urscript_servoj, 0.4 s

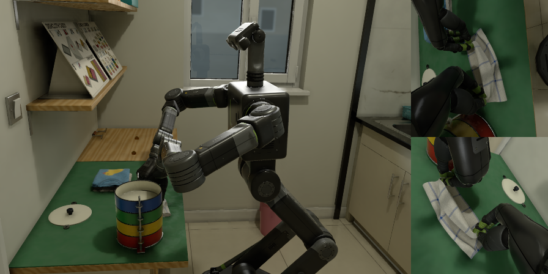R joints 80 40 -108 114 43 -42 54, 403 -57 28, -9 4 -100, 75 67 -4, 0, tips 11 52 119, 21 54 126, 4 58 127, -12 47 122, -28 50 109. L joints 75 32 -96 118 51 -78 29, 370 83 50, -2 45 -89, -54 74 39, 0, tips 14 -39 125, 21 -51 126, 3 -47 125, -13 -47 121, -28 -49 110. Torso joints 280. Base. Camera 371 1274 700, -13 -94 -31, -99 13 3
servoj([1.3937, 0.6994, -1.8880, 1.9880, 0.7592, -0.7375, 0.9404]) # right
rq_move(255) # right
set_thumb([0.011, 0.052, 0.119]) # right
set_index([0.021, 0.054, 0.126]) # right
set_middle([0.004, 0.058, 0.127]) # right
set_ring([-0.012, 0.047, 0.122]) # right
set_little([-0.028, 0.050, 0.109]) # right
servoj([1.3073, 0.5587, -1.6706, 2.0537, 0.8939, -1.3681, 0.5110]) # left
rq_move(255) # left
set_thumb([0.014, -0.039, 0.125]) # left
set_index([0.021, -0.051, 0.126]) # left
set_middle([0.003, -0.047, 0.125]) # left
set_ring([-0.013, -0.047, 0.121]) # left
set_little([-0.028, -0.049, 0.110]) # left
set_torso([0.280])
set_base([0.000, 0.000, 0.0000])

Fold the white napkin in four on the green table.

servoj([1.4644, 0.6722, -1.9227, 1.9192, 0.9291, -0.6745, 0.8484]) # right
set_thumb([0.019, 0.071, 0.109]) # right
set_index([0.020, 0.034, 0.117]) # right
set_middle([0.004, 0.046, 0.121]) # right
servoj([1.3031, 0.5597, -1.6825, 2.0159, 0.8820, -1.3395, 0.4615]) # left
set_thumb([0.019, -0.070, 0.111]) # left
set_index([0.019, -0.032, 0.117]) # left
set_middle([0.005, -0.040, 0.121]) # left
set_ring([-0.012, -0.047, 0.122]) # left
set_base([0.000, 0.000, -0.0002])
